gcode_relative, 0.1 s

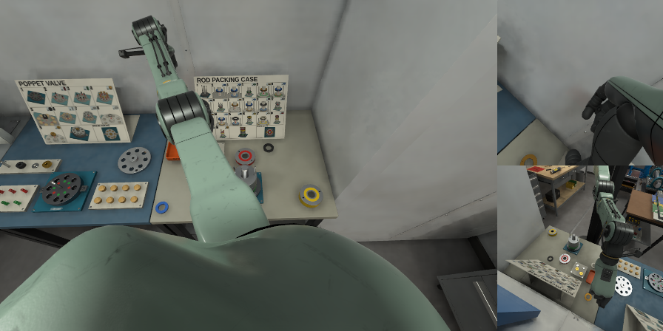R 530 737 311, 0 0 -100, 69 72 0, 35, tips 20 19 135, 21 93 136, 8 53 90, -13 48 80. Base. Head 34 58. Camera 87 39 857, 44 30 -85, 56 -83 0

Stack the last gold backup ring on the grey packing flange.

G91 G1 X0.2 Y-0.6 Z-10.9 A0.0 B0.0 C0.0 S34.8
